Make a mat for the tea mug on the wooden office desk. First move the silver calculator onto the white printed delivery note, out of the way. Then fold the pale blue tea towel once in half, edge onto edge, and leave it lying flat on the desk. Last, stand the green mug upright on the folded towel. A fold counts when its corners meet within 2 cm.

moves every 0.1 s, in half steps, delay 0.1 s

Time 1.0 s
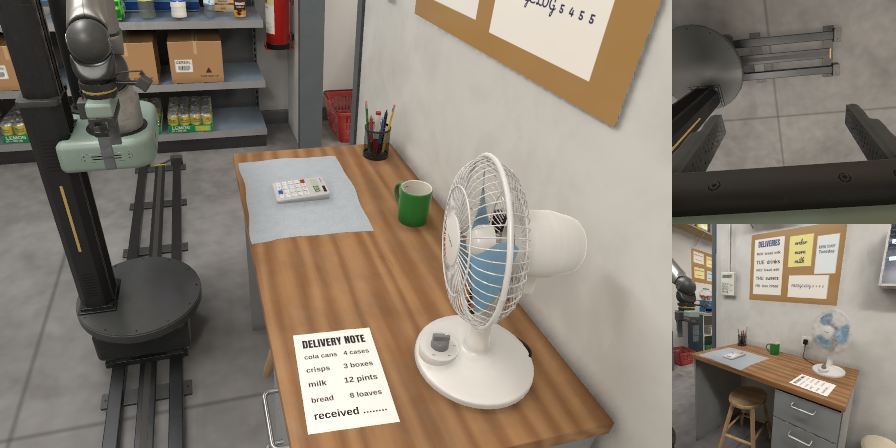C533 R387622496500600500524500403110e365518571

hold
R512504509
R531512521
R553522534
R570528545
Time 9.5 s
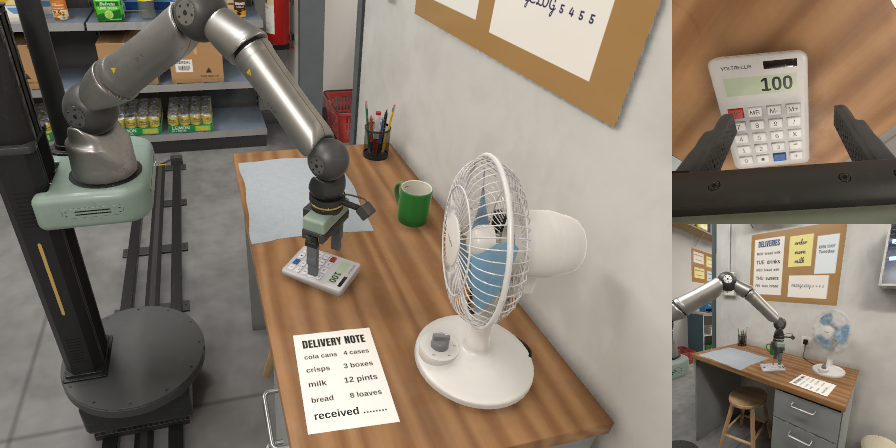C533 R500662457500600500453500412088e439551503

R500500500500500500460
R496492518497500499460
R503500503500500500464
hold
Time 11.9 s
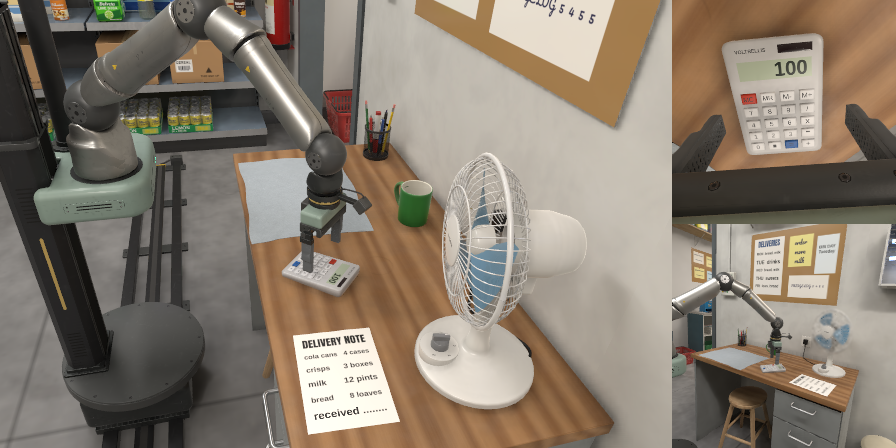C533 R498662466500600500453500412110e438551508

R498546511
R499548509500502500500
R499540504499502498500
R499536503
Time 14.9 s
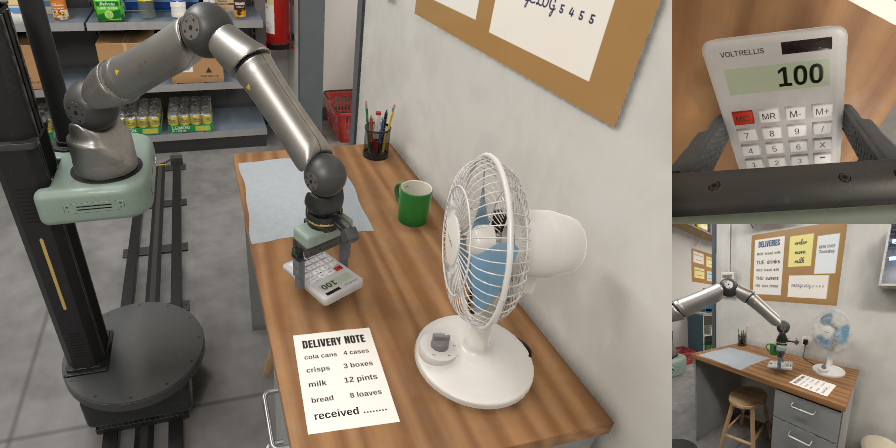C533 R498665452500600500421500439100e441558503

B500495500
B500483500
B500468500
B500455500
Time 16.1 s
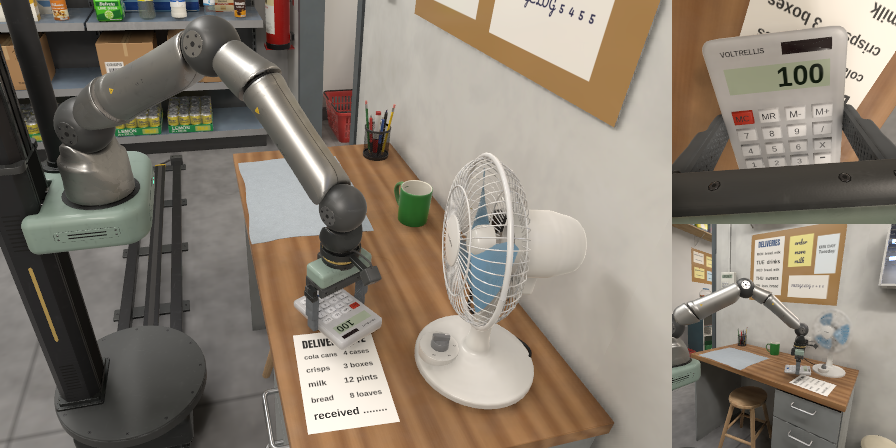C533 R506665425500600500421500438100e448558475

hold
R501500485500508500500
R504500469500518500500
R506500451500526500500
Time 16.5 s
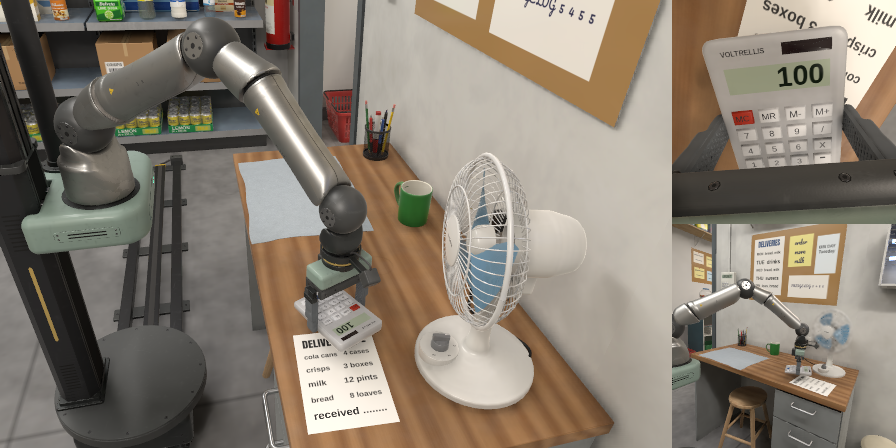C533 R506665424500600500420500440100e448559475

R509498442500530500500
R506500434500534500500
R506500436499536498500
R507502438499536498500
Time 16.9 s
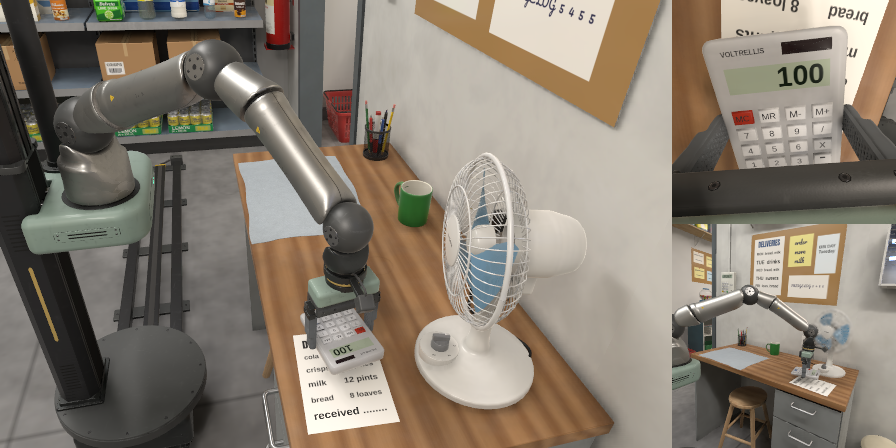C533 R507665409500600501407500464100e450566468

R507510444500532500500
R505530462498520501500
R501548480
R501544496
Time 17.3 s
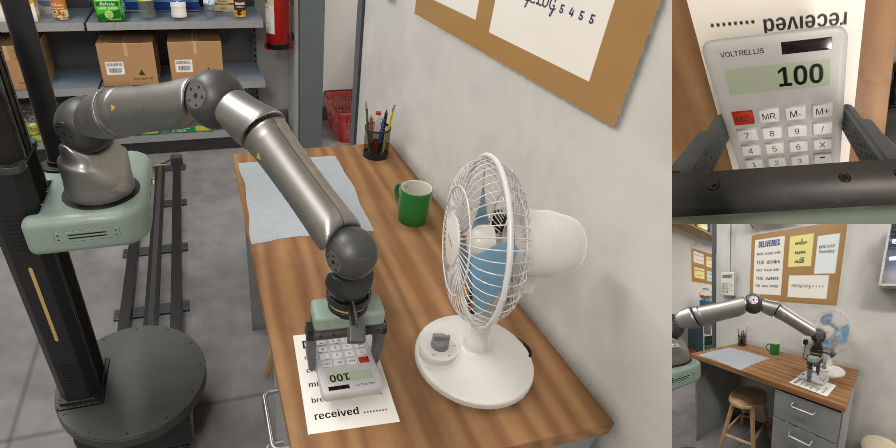C533 R508670399500600500402500482100e451577461

R500530500500500500511
R500514500
hold
hold
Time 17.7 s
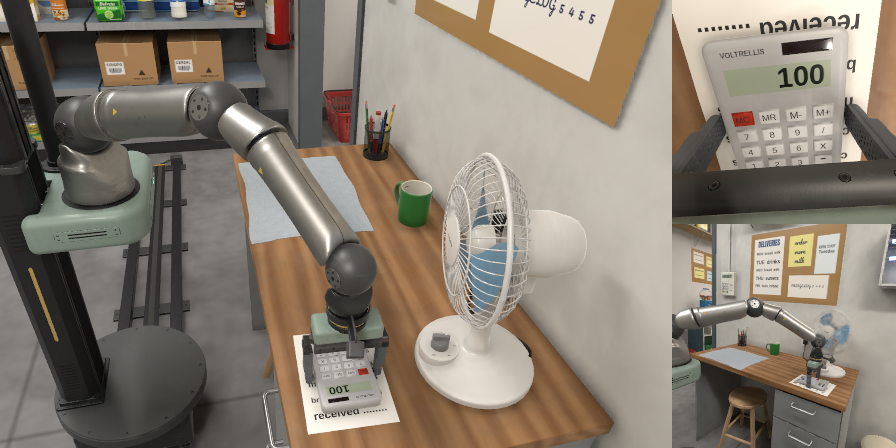C533 R508676399500600500402500482110e452581460

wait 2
R500474500
R498450507500498500497
R489446534500492500500
R478456563500486500494
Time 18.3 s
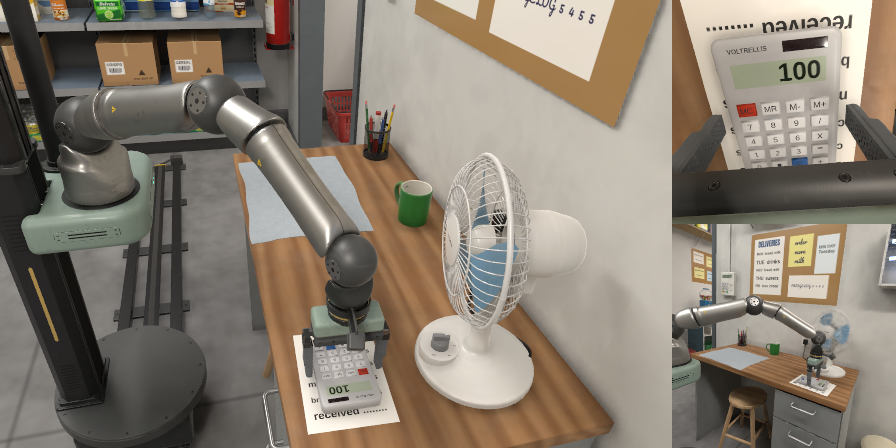C533 R508670399500600500402500482108e451577461

R470472587500480500500
R465490598500476500495
R465500602500476500500
R464500605501476502495
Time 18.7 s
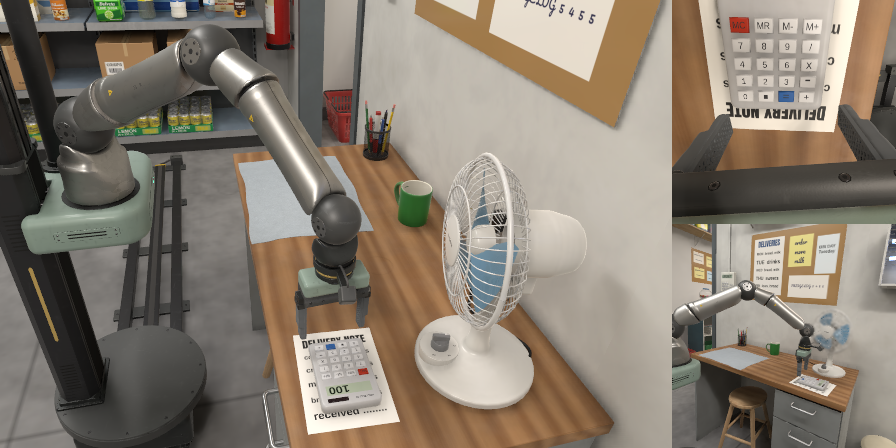C533 R502664417500600500405500468097e448559473

R464500605501476502500
R465500602501476502496
R465500602501476502500
R463500603502476499495
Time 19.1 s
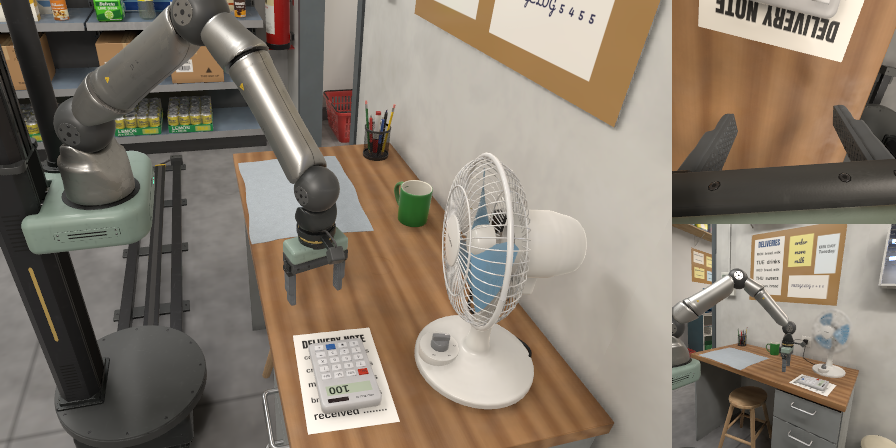C533 R494664440500600500413500451088e442546485

R463500603502476499500
R465498602501476502495
R466500604501476502500
R465500602500476500495
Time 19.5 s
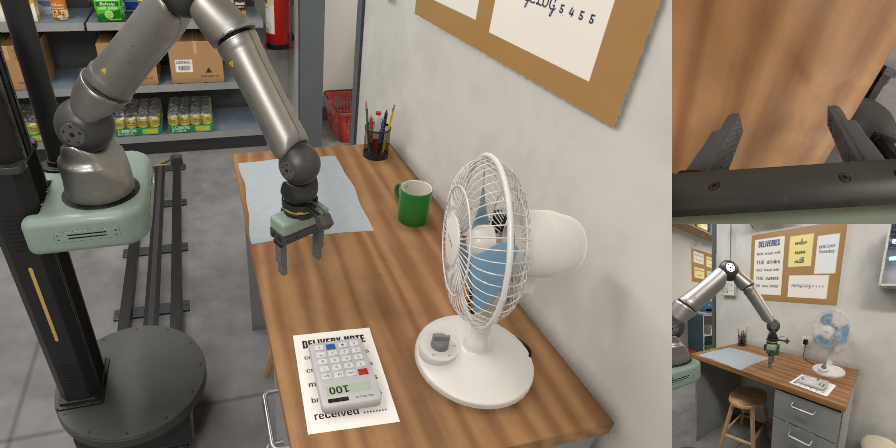C533 R486664463500600500424500435078e435538496

R465500602500476500500
R464500605501476502495
R465500602501476502500
R465500602500476500495
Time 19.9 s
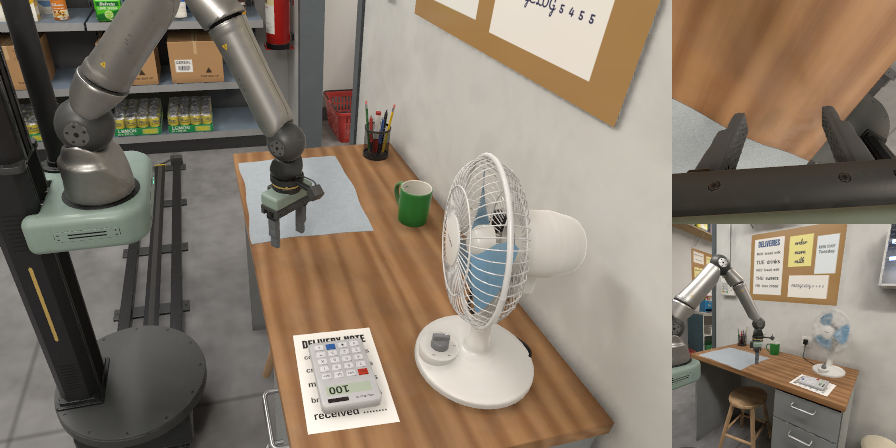C533 R478664486500600500438500422068e429532506

R466500604500476500500
R463500603500476500496
R463500603501476502500
R465500602501476502495
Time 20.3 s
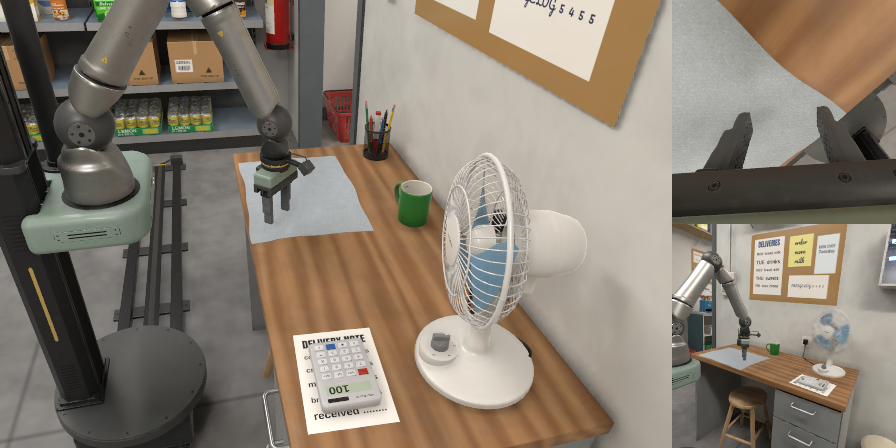C533 R470664509500600499453500412059e423528516

R466500604502476499500
R463500603502476499495
R463500603500474500500
R465500602500474500495
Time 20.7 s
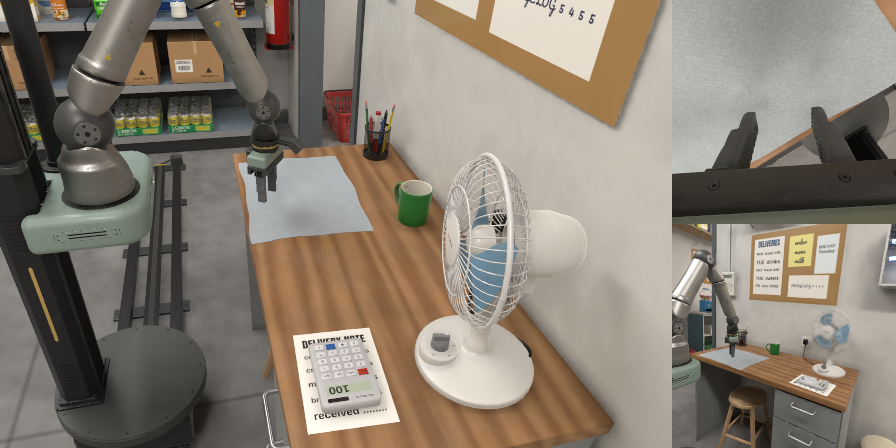C533 R463664530500600500468500405049e417527525

R466500604500476500500
R466500604501476502495
R465500602501476502500
R465500602502476499496
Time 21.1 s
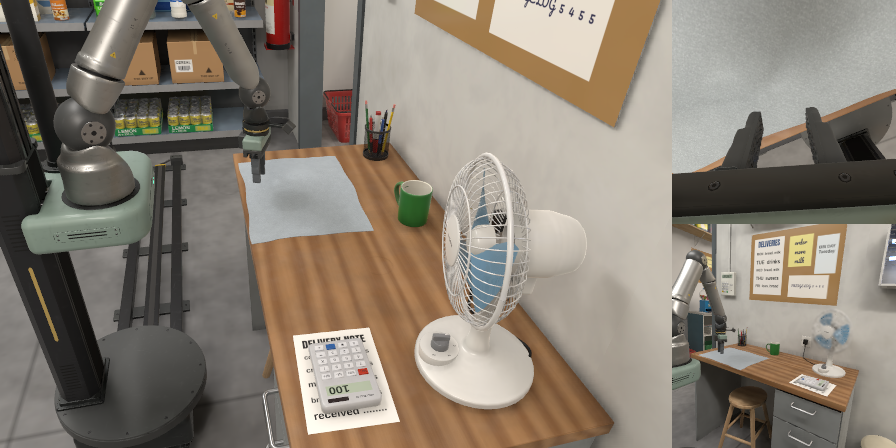C533 R455664553500600499487500401039e412528536

R463500603502476499500
R465500602500476500495
R466500600500476500500e477516549
R469500590500478500500
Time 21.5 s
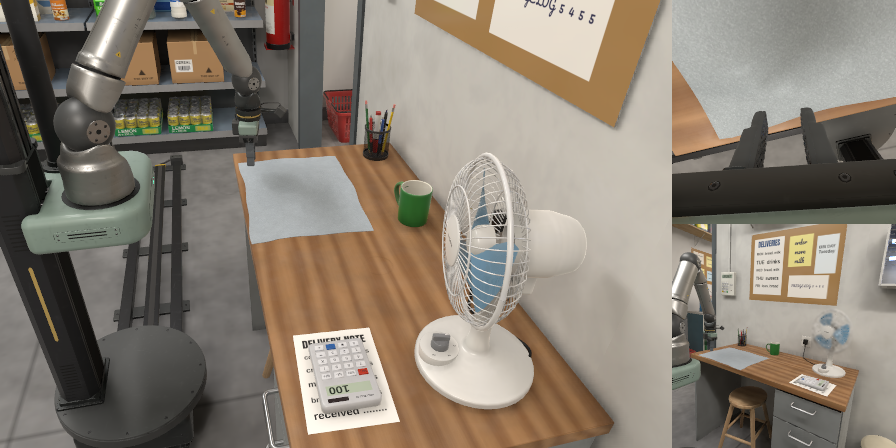C533 R446664578500600500508500400030e408530546

R477500566500484500500
R486500543500490500500
R493500522
hold
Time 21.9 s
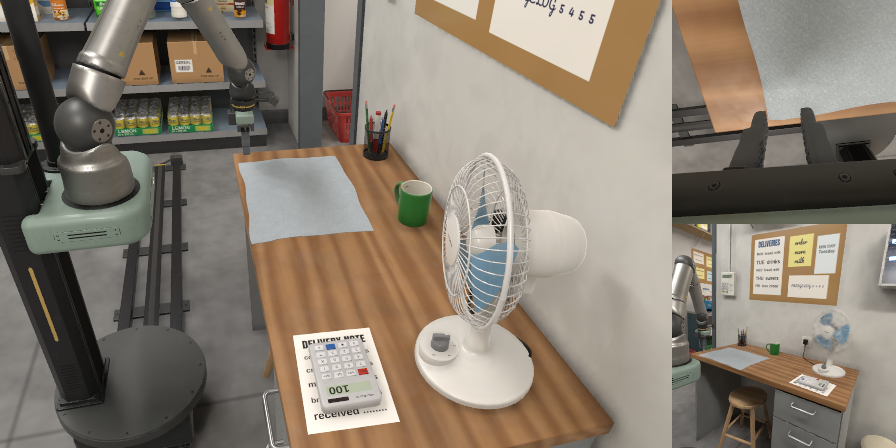C533 R441664594500600499521499402030e404533553

R500500500503500501500
hold
R502500499500500500500
R499502498
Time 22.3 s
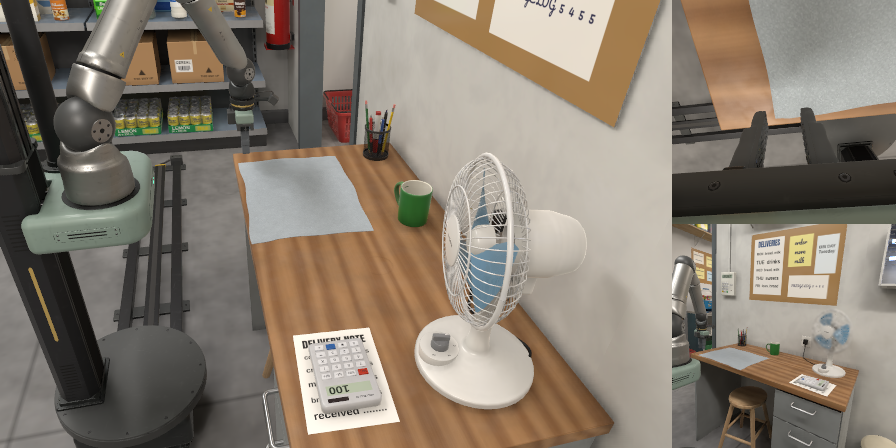C533 R440664595500600500522500402030e404533553

R494520496
R489540493
R488548496
R490544495
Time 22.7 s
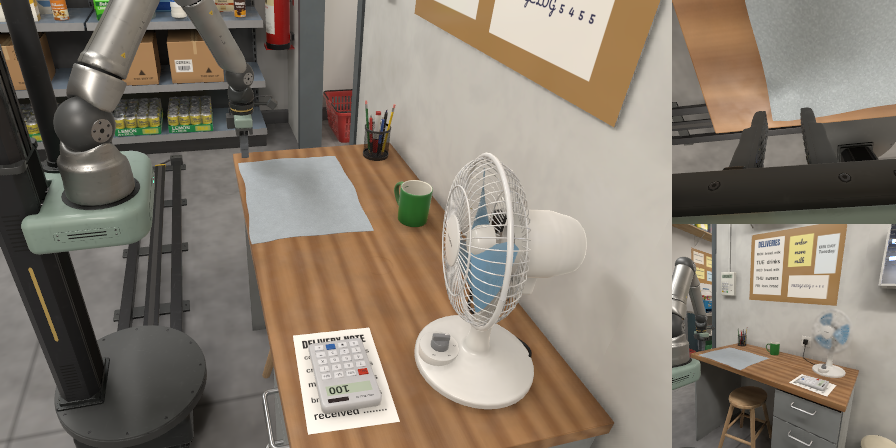C533 R439669594500600500522500402030e406535555

R494536496
R499526498500500500492
R499514498
R501512496500500500490
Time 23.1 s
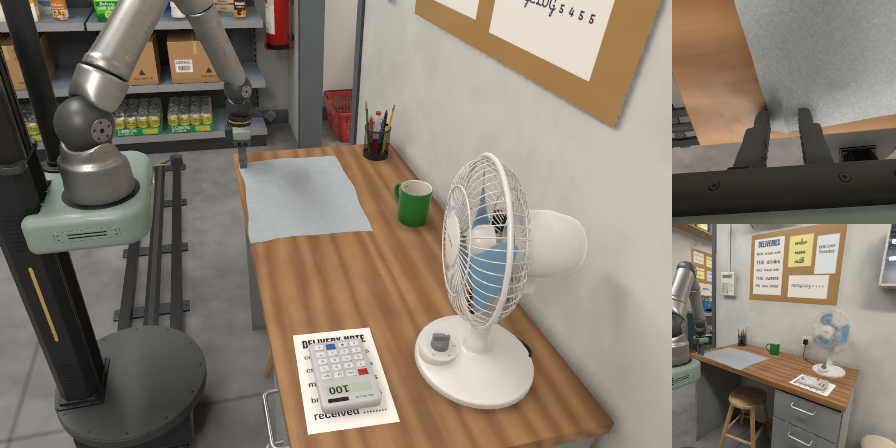C533 R438676593500600500522500402022e408539559

R501512491500500500490
R501512491500500500496
R502512489
R502512489498500501495
